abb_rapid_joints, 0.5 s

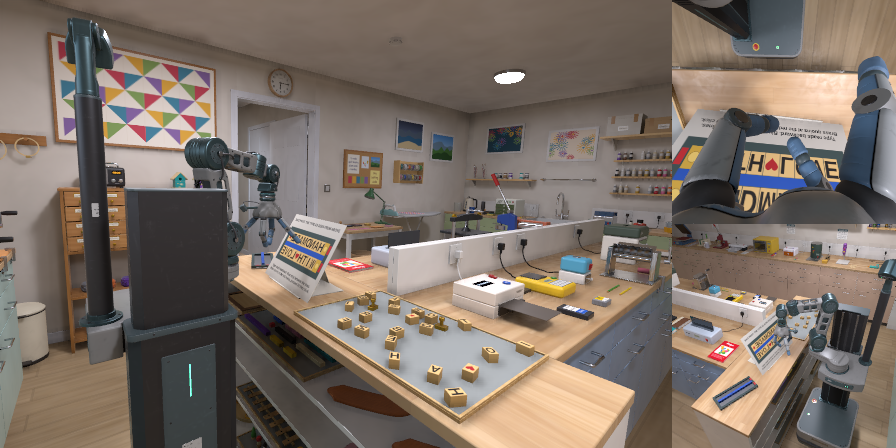R joints 102 -38 -19 125 1 73 -20, 129 -374 178, 0 0 -100, 72 -69 0, 22, tips 0 -22 156, 116 0 144, 0 19 156, -119 0 143. Torso joints 576. Base. Camera -1031 189 417, 79 -61 -13, -61 -79 3
MoveAbsJ [101.7,-37.7,-18.6,125.3,0.5,73.3,-20.5], vmax, fine, tool0;
g_MoveTo 22.3;
Set_thumb [0.0,-22.1,156.4];
Set_index [116.4,0.0,144.2];
Set_middle [0.0,19.2,156.0];
Set_ring [-119.0,0.0,142.7];
Set_torso [576.3];
Set_base [0.0,0.0,0.0];

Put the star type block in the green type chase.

MoveAbsJ [101.6,-37.7,-18.5,125.3,0.4,73.3,-20.3], vmax, fine, tool0;
g_MoveTo 22.1;
Set_thumb [0.0,-22.5,156.1];
Set_index [115.2,0.0,145.6];
Set_middle [0.0,19.4,155.7];
Set_ring [-119.1,0.0,142.9];
Set_base [-128.5,0.4,-0.4];
